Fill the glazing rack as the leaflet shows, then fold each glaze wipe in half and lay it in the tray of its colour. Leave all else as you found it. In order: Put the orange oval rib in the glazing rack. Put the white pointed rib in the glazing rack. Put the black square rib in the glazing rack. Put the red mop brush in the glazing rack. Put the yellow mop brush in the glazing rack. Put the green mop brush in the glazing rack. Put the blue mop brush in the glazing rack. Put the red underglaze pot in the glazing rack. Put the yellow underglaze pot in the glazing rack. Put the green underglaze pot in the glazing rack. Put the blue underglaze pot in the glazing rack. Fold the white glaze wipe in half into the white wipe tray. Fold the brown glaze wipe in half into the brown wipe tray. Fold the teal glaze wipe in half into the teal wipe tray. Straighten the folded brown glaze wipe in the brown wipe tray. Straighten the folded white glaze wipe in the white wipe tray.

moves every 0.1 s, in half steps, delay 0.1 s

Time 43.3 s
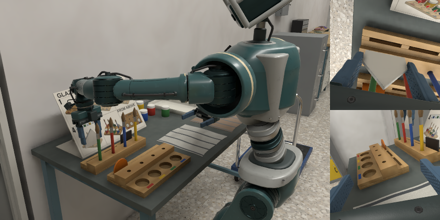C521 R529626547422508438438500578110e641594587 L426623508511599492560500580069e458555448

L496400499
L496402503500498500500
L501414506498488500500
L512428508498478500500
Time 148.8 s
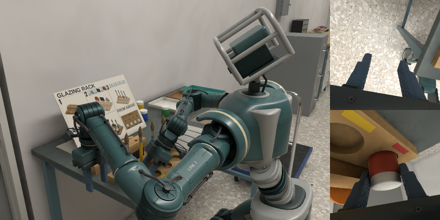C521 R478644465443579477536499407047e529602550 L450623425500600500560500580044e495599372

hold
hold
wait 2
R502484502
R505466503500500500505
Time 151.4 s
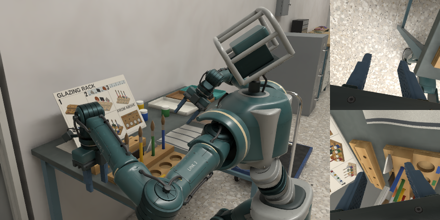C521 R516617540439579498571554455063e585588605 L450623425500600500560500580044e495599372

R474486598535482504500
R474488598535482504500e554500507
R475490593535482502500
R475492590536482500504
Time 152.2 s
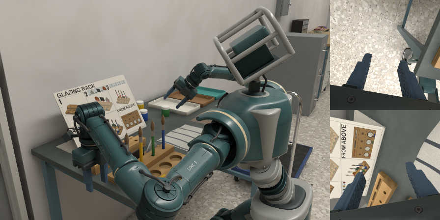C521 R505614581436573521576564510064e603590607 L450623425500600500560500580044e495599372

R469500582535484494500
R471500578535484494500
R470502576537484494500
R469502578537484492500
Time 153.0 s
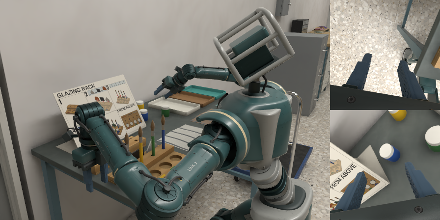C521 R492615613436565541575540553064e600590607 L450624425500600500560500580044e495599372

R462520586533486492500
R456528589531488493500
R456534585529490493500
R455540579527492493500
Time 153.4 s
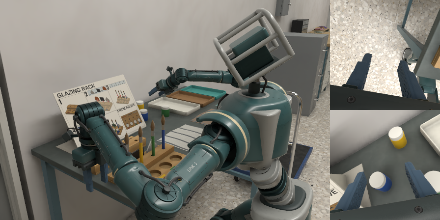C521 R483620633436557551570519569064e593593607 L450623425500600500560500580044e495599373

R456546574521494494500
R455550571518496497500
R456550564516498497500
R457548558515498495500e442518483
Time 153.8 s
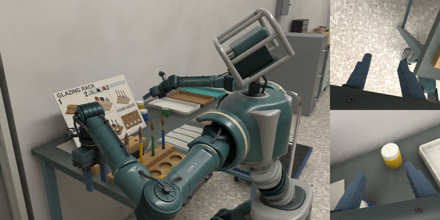C521 R475629647436553556569507572064e586596606 L450623425500600500560500580044e495599373

R465536545512498498500e450512482 Le502496500
R477524530508500499500
R488512514
hold
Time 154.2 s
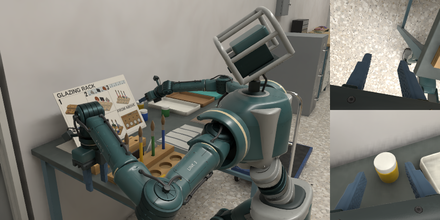C521 R469636655437550559568500573064e576599602 L450623425500600500560500580044e495599372

R498500500
hold
hold
R496504503
R493508507
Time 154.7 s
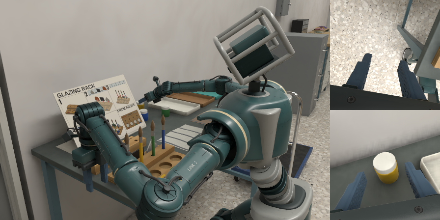C521 R468636656437550559568500573064e575600602 L450623425500600500560500580044e495599372

R488514512
R482518515500498502503
R478522516
R479524518500500500496
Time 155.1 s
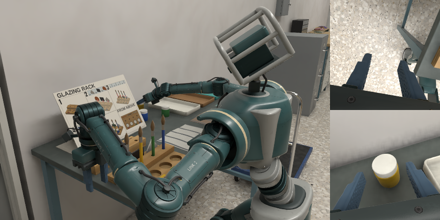C521 R465640659436550559567500574067e569602599 L450623425500600500560500580044e495599372

R479522518
R478520516500500502500
R484516513
R490510510
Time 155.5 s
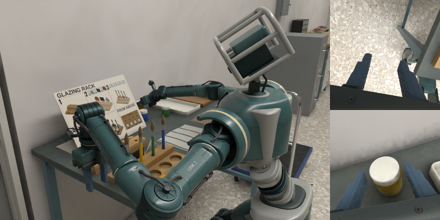C521 R461645662436549558567501574063e561606594 L450623425500600500560500580044e495599372

R495504505
hold
hold
hold
R500500502502500500497
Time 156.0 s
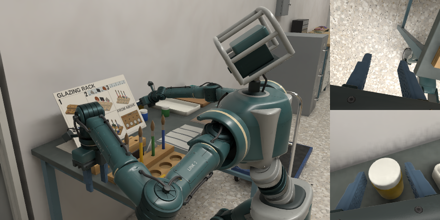C521 R460645662436549559568501574063e559606593 L450623425500600500560500580044e495599372

hold
R500502500500500500497
hold
R500500500500500500497
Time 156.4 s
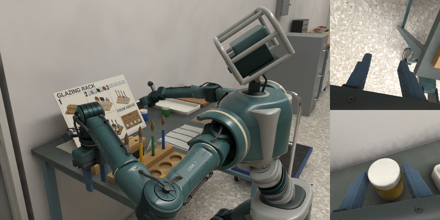C521 R460645663436549559568500574057e559606592 L450623425500600500560500580044e495599372

hold
R500500500500500500497
hold
R500500500500500500497
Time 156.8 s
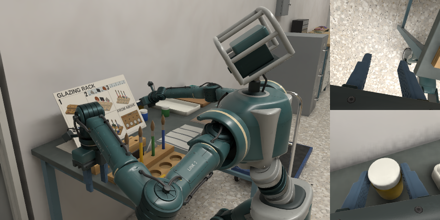C521 R460645663436549559568500574051e559606592 L450623425500600500560500580044e495599372

hold
R500500500500500500497
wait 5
R500500500500500500495
hold
hold
hold
hold
R500496500 L500496500
R500486500e500486502 L500486500e500486500
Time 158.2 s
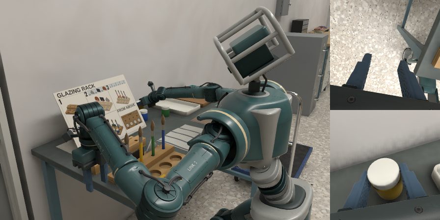C521 R460645663436549559568500574047e559606593 L450623425500600500560500580044e495599372

R500468500e500468502 L500470500e500470500
R500452500e502456502 L500456500e498460500
R502446500e503454504 L500448500e496458503
R500450500e502454502 L500452500e498456502
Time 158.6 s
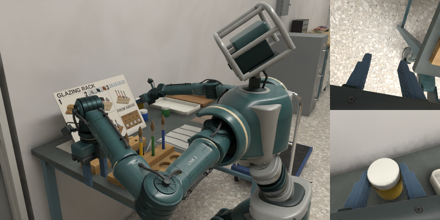C521 R460639663436549559568500574047e559601593 L450617425500600500560500580044e495594373

R500454500e500456500 L500456500e500458500
R500456498e500456500 L500458500e500458500
R500456498e500454500 L500456500e500454500
R500454500e498454500 L500454500e502452500
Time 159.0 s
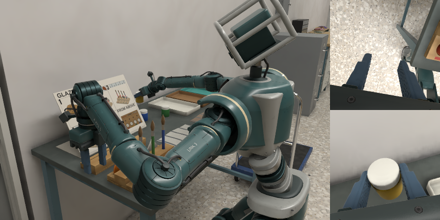C521 R460629663436549559568500574047e560591593 L450608425500600500560500580044e494585373

R500452500e498454500 L500454498e502454500
R500456500e498456498 L500458500e502456500
R500466500e497460496 L500466500e506456497
R500482498 L502482500e506472497
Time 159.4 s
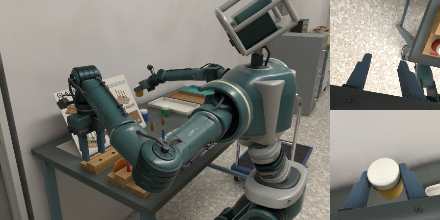C521 R460619663436549559568500574047e559580593 L450597425500600500560500580044e495573373

R500494500
L500500500
hold
hold
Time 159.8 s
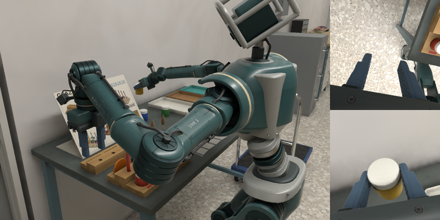C521 R460618663436549559568500574047e559579593 L450596425500600499560500580044e495572372

R502498498
R506500489500498500500 L500500500
R514500477500494500500
R524502463500488500500
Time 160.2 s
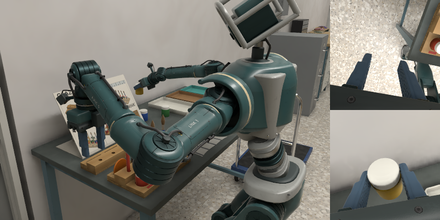C521 R460618662435549559567500574047e561578594 L450596425500600500560500580044e495572372

R532502448500484500500
R538502435500480500500
R542502426500478500500
R546504423498478500500
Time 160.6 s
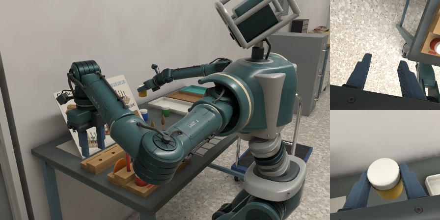C521 R466619652430549552559500581047e576577602 L450596425501600500560500580044e495572372

R547506421498476500500
R552508422500476500500
R552510424500476500500
R548510425500476500500
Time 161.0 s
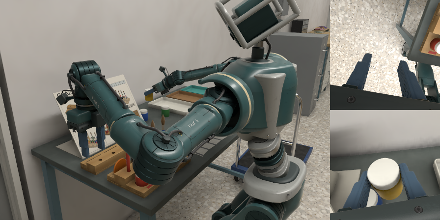C521 R478620634421549538544500590047e596577607 L450596425501600500560500580044e495572372

R542510428500476500500
R542510426500478498500
R545508421500476500500
R547506421500476500500
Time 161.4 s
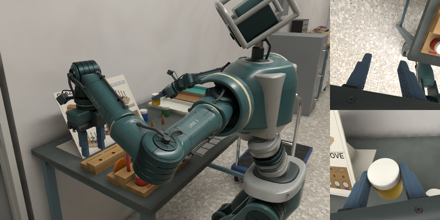C521 R486622620417549527531500595047e605577607 L450596425501600500560500580044e495572372

R547506419500476500500
R543506420500476500500
R543508420500476500500
R541508418500476500500
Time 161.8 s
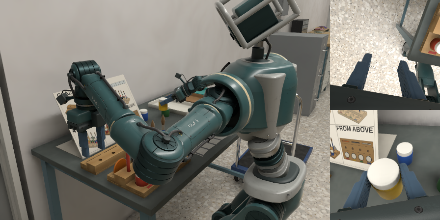C521 R497623602413549511512500599047e617576606 L450596425501600500560500580044e495572372

R536510415500478500500
R532512411500478500500
R528512414500476500500
R530512412500476498500
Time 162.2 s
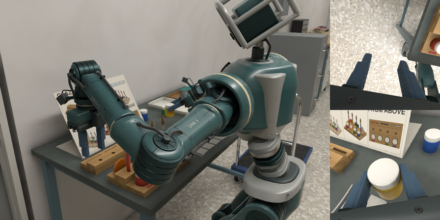C521 R504625586413549499498499600047e621577606 L450596425500600500560500580044e495572372

R529512410500476498500
R527510410500478500500
R524510413500478500500
R522510413500476500500
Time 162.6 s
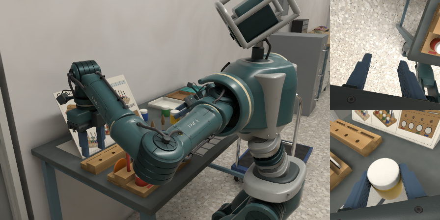C521 R510628565415549482479499598047e622579605 L450596425500600500560500580044e495572372

R521512411500476500500
R521512409500478500500
R521510411500478500500
R521510409498478500500
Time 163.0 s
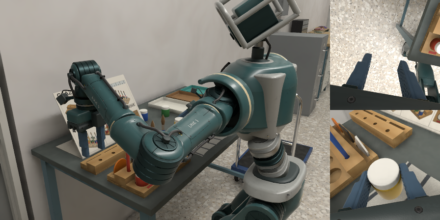C521 R515630546419549469464499593047e618583605 L450596425500600500560500580044e495572372

R517512412498480500500
R509512411500484500500
R499510413500488500500
R487508415500492500500
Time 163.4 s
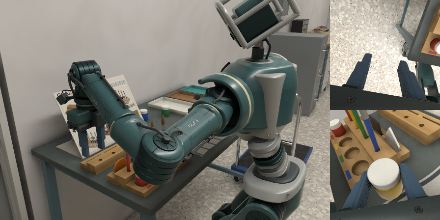C521 R517632530423549459453499588047e611589605 L450596425500600500560500580044e495572372

R478506419
R468504422500500500500
R461502424500504500500
R455500425500504500500
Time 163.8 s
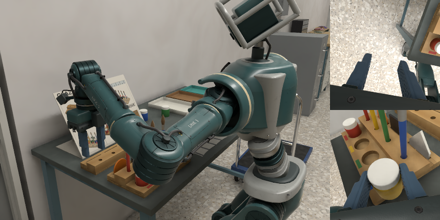C521 R512634511425549457450499587047e589603598 L450596425500600499560500580044e495571372

R453502427500504500500
R451502429500506500500
R449502430500506500500
R448502432500506500500
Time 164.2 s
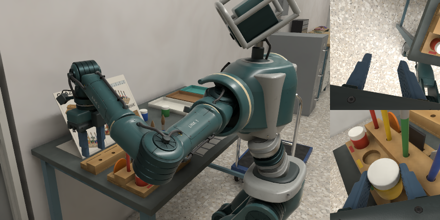C521 R503634497423549459453499588047e574610589 L450596425500600499560500580044e495571372

R448502436
R453504441498504500500
R459510452500504500500
R472516468e481520461
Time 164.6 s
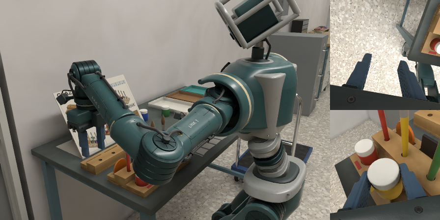C521 R492635484422549462456500590047e560614575 L450596425500600499560500580044e495571372

R483518483e494518479
R493512495e501510492
R498504500e502502500
Re502500502
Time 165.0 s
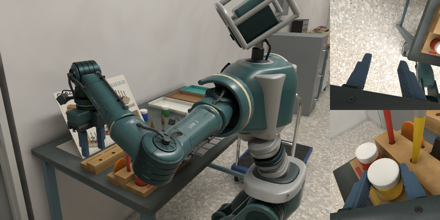C521 R488638479422550463457500590047e557617570 L450596425501600500560500580044e495572373

hold
R500500500
R498500498
R493500497
R493502497
